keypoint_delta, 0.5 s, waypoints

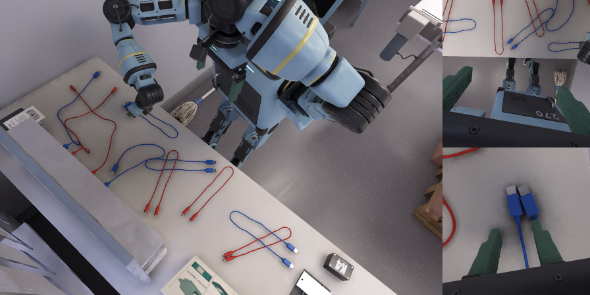R -223 989 718, -43 87 26, 53 0 85, 40. L 63 489 464, 0 100 0, -63 0 77, 110. Base. Camera 1008, 13 86 50, 99 -15 0

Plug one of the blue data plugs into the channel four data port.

R504498506496500495504500508 L500500500 B500500500
